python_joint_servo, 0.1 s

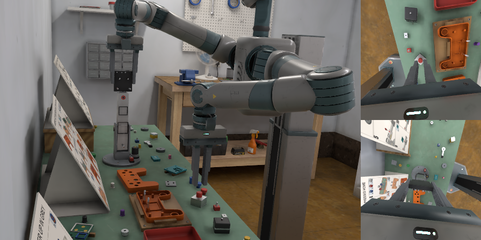R joints 113 3 -96 82 110 -94 155, 579 71 317, 2 -11 -99, -98 -22 0, 68. L joints 97 95 -112 140 78 -81 -31, 319 453 77, 0 0 -100, 98 22 0, 18. Torso joints 675. Base. Camera 478 1505 503, -8 -97 -22, -100 7 6
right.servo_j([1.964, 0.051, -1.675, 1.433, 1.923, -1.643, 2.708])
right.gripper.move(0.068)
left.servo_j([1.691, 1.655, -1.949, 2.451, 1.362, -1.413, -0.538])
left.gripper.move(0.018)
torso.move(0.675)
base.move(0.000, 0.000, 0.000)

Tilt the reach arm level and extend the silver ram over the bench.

right.servo_j([1.914, 0.231, -1.626, 1.541, 1.939, -1.529, 2.659])
right.gripper.move(0.058)
left.servo_j([1.693, 1.652, -1.946, 2.455, 1.364, -1.418, -0.532])
torso.move(0.674)
